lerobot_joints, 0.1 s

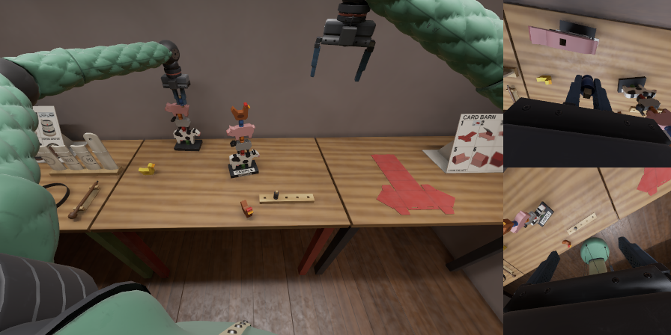R joints 91 26 -66 97 -86 114 -108, 762 -27 545, 0 0 -100, 0 -100 0, 110. L joints 101 59 -106 73 98 -84 26, 883 609 315, 0 -1 -100, 22 -98 1, 21. Torso joints 758. Base. Camera 145 29 740, 68 21 -70, 30 -96 0
{"right_j1.pos": 91.3, "right_j2.pos": 26.3, "right_j3.pos": -65.9, "right_j4.pos": 97.0, "right_j5.pos": -86.1, "right_j6.pos": 114.1, "right_j7.pos": -108.3, "right_grip.pos": 100, "left_j1.pos": 100.7, "left_j2.pos": 58.8, "left_j3.pos": -106.3, "left_j4.pos": 73.4, "left_j5.pos": 97.6, "left_j6.pos": -84.4, "left_j7.pos": 25.9, "left_grip.pos": 19, "t1.pos": 757.8, "forward.pos": 0.0, "left.pos": 0.0, "turn_left.pos": 0.0}

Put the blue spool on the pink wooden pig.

{"right_j1.pos": 91.2, "right_j2.pos": 26.3, "right_j3.pos": -65.9, "right_j4.pos": 97.0, "right_j5.pos": -86.1, "right_j6.pos": 114.1, "right_j7.pos": -108.3, "right_grip.pos": 100, "left_j1.pos": 100.7, "left_j2.pos": 56.7, "left_j3.pos": -105.9, "left_j4.pos": 65.6, "left_j5.pos": 97.9, "left_j6.pos": -85.6, "left_j7.pos": 21.8, "left_grip.pos": 0, "t1.pos": 757.9, "forward.pos": 0.2, "left.pos": 0.2, "turn_left.pos": 0.0}
